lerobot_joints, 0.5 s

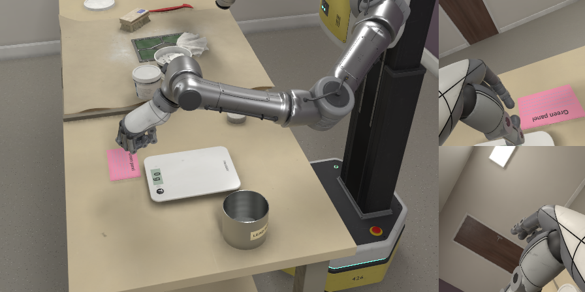R joints 86 55 -97 130 -22 -76 -153, 616 0 1212, 53 84 11, 85 -53 2, 104, tips 9 -10 133, 25 112 135, 7 113 135, -11 113 131. L joints 53 56 -23 63 -120 69 -158, 787 408 987, 3 -19 -98, -97 -23 1, 4, tips 17 -36 122, 18 -66 124, 7 -47 80, -11 -44 71. Torso joints 701. Camera 846 1499 1830, -18 -77 -62, -97 23 0
{"right_j1.pos": 85.9, "right_j2.pos": 55.1, "right_j3.pos": -96.9, "right_j4.pos": 130.2, "right_j5.pos": -21.7, "right_j6.pos": -75.9, "right_j7.pos": -152.6, "right_grip.pos": 100, "right_thumb_x.pos": 8.8, "right_thumb_y.pos": -9.9, "right_thumb_z.pos": 133.1, "right_index_x.pos": 24.9, "right_index_y.pos": 112.2, "right_index_z.pos": 134.9, "right_middle_x.pos": 6.5, "right_middle_y.pos": 112.7, "right_middle_z.pos": 135.4, "right_ring_x.pos": -11.4, "right_ring_y.pos": 113.1, "right_ring_z.pos": 131.4, "left_j1.pos": 52.7, "left_j2.pos": 55.7, "left_j3.pos": -23.3, "left_j4.pos": 63.1, "left_j5.pos": -120.5, "left_j6.pos": 69.2, "left_j7.pos": -157.7, "left_grip.pos": 4, "left_thumb_x.pos": 17.3, "left_thumb_y.pos": -36.1, "left_thumb_z.pos": 122.4, "left_index_x.pos": 18.3, "left_index_y.pos": -65.6, "left_index_z.pos": 124.1, "left_middle_x.pos": 7.1, "left_middle_y.pos": -47.0, "left_middle_z.pos": 79.8, "left_ring_x.pos": -10.9, "left_ring_y.pos": -43.7, "left_ring_z.pos": 71.3, "t1.pos": 701.2}

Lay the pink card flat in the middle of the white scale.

{"right_j1.pos": 85.9, "right_j2.pos": 55.1, "right_j3.pos": -96.9, "right_j4.pos": 130.2, "right_j5.pos": -21.7, "right_j6.pos": -75.9, "right_j7.pos": -152.6, "right_grip.pos": 100, "right_thumb_x.pos": 8.8, "right_thumb_y.pos": -9.9, "right_thumb_z.pos": 133.1, "right_index_x.pos": 24.9, "right_index_y.pos": 112.2, "right_index_z.pos": 134.9, "right_middle_x.pos": 6.5, "right_middle_y.pos": 112.7, "right_middle_z.pos": 135.4, "right_ring_x.pos": -11.4, "right_ring_y.pos": 113.0, "right_ring_z.pos": 131.4, "left_j1.pos": 53.5, "left_j2.pos": 53.5, "left_j3.pos": -23.5, "left_j4.pos": 60.8, "left_j5.pos": -119.7, "left_j6.pos": 66.9, "left_j7.pos": -160.4, "left_grip.pos": 3, "left_thumb_x.pos": 17.1, "left_thumb_y.pos": -36.8, "left_thumb_z.pos": 122.3, "left_index_x.pos": 18.2, "left_index_y.pos": -64.4, "left_index_z.pos": 123.9, "left_middle_x.pos": 6.2, "left_middle_y.pos": -46.9, "left_middle_z.pos": 80.5, "left_ring_x.pos": -10.9, "left_ring_y.pos": -43.8, "left_ring_z.pos": 70.8, "t1.pos": 701.3}
